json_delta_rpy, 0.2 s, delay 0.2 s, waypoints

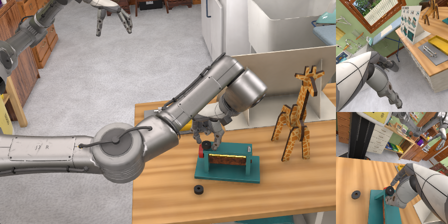R 705 -124 112, -2 1 -100, -64 77 2, 20, tips 14 25 134, 16 77 135, 7 46 79, -11 43 70. L 490 464 266, 0 0 -100, -100 0 0, 104, tips 9 10 133, 25 -112 135, 6 -113 135, -11 -113 131. Camera 510 -903 758, 10 83 -55, 98 -17 -8

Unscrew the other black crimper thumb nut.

{"right": {"position": {"x": 0.0, "y": 0.1, "z": -0.1}, "rotation": {"roll": -0.1, "pitch": 0.1, "yaw": -9.5}, "thumb": {"thumb_x": 0.3, "thumb_y": -0.3, "thumb_z": 0.0}, "index": {"index_x": 0.8, "index_y": -1.7, "index_z": 0.0}, "middle": {"middle_x": -0.1, "middle_y": 0.2, "middle_z": 0.6}, "ring": {"ring_x": 0.0, "ring_y": 0.0, "ring_z": -0.2}}, "left": {"position": {"x": 0.0, "y": -0.1, "z": 0.6}, "rotation": {"roll": 0.1, "pitch": 0.0, "yaw": 0.0}}}
